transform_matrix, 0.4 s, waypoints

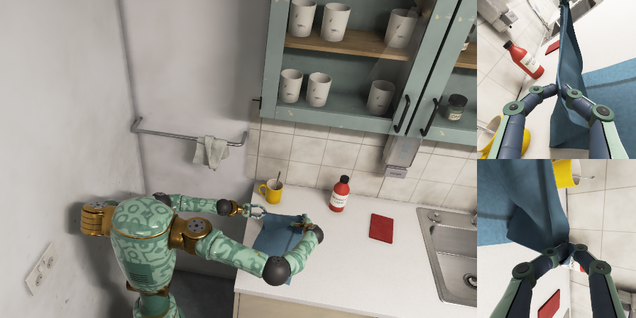R 313 -524 180, 85 18 -50, 51 -1 86, 0, tips 0 7 93, 0 8 98. L 346 -372 151, 21 -96 -17, -77 -5 -64, 0, tips 0 6 97, 0 -3 95. Camera -732 -383 1307, 77 9 -64, 16 -99 5
right matrix: -0.152 0.511 0.846 0.313 0.983 -0.010 0.183 -0.524 0.102 0.859 -0.501 0.180; gripper: 0.000; thumb: 0.000 0.007 0.093; index: 0.000 0.008 0.098
left matrix: -0.607 -0.767 0.206 0.346 -0.260 -0.053 -0.964 -0.372 0.750 -0.639 -0.167 0.151; gripper: 0.000; thumb: 0.000 0.006 0.097; index: 0.000 -0.003 0.095

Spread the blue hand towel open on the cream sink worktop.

right matrix: -0.170 0.489 0.856 0.301 0.982 0.012 0.188 -0.525 0.082 0.872 -0.482 0.184; thumb: 0.000 0.031 0.064; index: 0.000 -0.034 0.037
left matrix: -0.646 -0.743 0.172 0.339 -0.218 -0.035 -0.975 -0.368 0.731 -0.668 -0.140 0.159; thumb: 0.000 -0.032 0.060; index: 0.000 0.034 0.042
